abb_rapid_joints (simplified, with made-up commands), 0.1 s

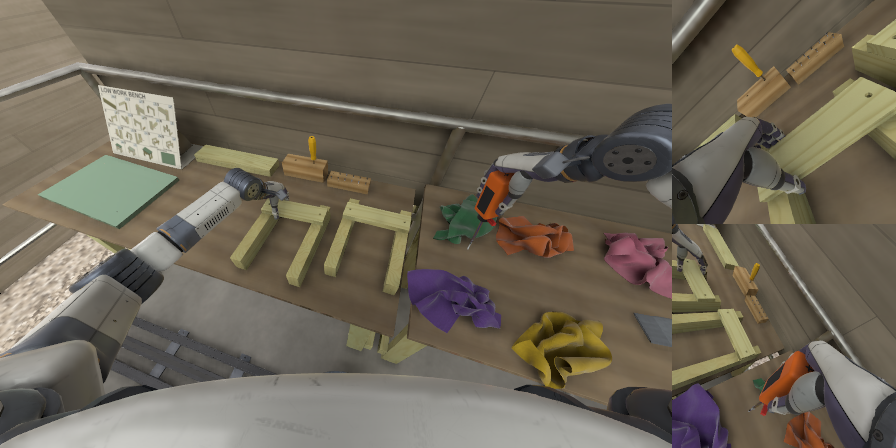R joints 48 84 -36 124 78 -68 25, 470 -340 331, 0 0 -100, 97 26 0, 37, tips 13 17 128, 21 71 129, 2 69 125, -10 42 58, -22 41 53. L joints 48 33 -54 74 45 -53 15, 675 202 78, 0 0 -100, -95 31 0, 64, tips 19 -9 128, 22 -88 127, 3 -87 128, -12 -95 122, -27 -92 108. Torso joints 739. Base. Head 0 52. Camera 125 0 683, 62 0 -79, 0 -100 0
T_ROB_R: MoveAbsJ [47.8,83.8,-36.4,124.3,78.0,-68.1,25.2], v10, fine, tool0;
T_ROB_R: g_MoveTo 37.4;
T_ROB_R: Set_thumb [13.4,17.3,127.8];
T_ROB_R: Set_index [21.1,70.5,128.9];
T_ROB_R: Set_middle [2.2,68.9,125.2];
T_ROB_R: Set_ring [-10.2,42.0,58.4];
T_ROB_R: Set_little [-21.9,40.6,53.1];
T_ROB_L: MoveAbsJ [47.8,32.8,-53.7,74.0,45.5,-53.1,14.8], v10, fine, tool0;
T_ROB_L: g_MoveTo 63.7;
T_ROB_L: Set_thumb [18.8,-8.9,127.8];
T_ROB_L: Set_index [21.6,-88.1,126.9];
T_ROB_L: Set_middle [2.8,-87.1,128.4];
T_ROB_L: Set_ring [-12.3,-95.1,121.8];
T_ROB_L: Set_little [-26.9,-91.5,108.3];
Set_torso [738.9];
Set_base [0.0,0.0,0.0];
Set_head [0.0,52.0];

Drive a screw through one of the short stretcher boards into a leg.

T_ROB_R: MoveAbsJ [47.9,83.8,-36.3,124.3,78.0,-68.2,25.2], v10, fine, tool0;
T_ROB_R: g_MoveTo 21.9;
T_ROB_R: Set_thumb [13.9,37.5,125.3];
T_ROB_R: Set_index [21.0,62.6,127.8];
T_ROB_R: Set_middle [3.7,52.9,118.4];
T_ROB_R: Set_ring [-10.0,42.3,58.0];
T_ROB_R: Set_little [-21.7,40.6,53.0];
T_ROB_L: g_MoveTo 62.3;
T_ROB_L: Set_thumb [18.9,-10.1,128.2];
T_ROB_L: Set_index [21.6,-87.8,126.9];
T_ROB_L: Set_middle [2.9,-86.8,128.4];
T_ROB_L: Set_ring [-12.3,-95.6,121.8];
T_ROB_L: Set_little [-27.7,-95.2,106.9];
Set_base [0.1,0.2,0.0];
Set_head [-0.2,52.0];
